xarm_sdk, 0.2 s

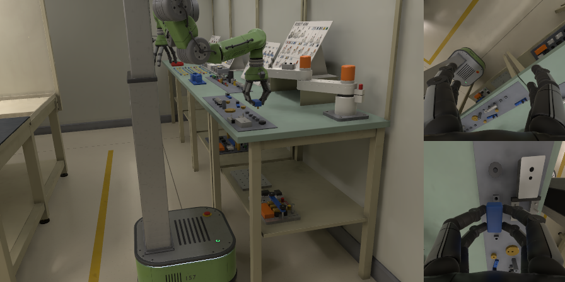R 349 -71 864, 0 0 -100, -100 -2 0, 22, tips 18 -19 146, 18 20 146, -18 19 145, -18 -19 145. L 21 539 992, 0 0 -100, 68 73 0, 126, tips 18 74 147, 18 -74 147, -18 -74 147, -18 74 147. Base. Camera -138 -1568 1196, 18 94 -30, 98 -20 -4
right.set_servo_cartesian([348.7, -71.2, 864.0, 179.9, 0.1, -89.0])
right.set_gripper_position(150)
right.move_thumb(18.4, -18.7, 145.7)
right.move_index(18.4, 19.5, 145.6)
right.move_middle(-18.4, 18.8, 145.5)
right.move_ring(-18.4, -19.4, 145.3)
left.set_servo_cartesian([21.2, 538.6, 992.2, -180.0, 0.3, 136.8])
left.set_gripper_position(850)
left.move_thumb(18.4, 74.0, 146.6)
left.move_index(18.4, -74.1, 146.5)
left.move_middle(-18.4, -74.1, 146.5)
left.move_ring(-18.4, 74.0, 146.6)
base.move(0.0, 0.0, 0.0)

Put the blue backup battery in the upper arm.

right.set_servo_cartesian([379.7, -69.6, 876.9, 179.9, 0.0, -86.0])
right.set_gripper_position(52)
right.move_thumb(18.4, -3.2, 139.3)
right.move_index(18.4, -3.0, 136.2)
right.move_middle(-18.4, -3.7, 135.3)
right.move_ring(-18.4, 3.0, 135.9)
left.set_servo_cartesian([21.5, 538.6, 992.2, -180.0, 0.3, 136.8])
base.move(0.1, 0.1, 0.0)
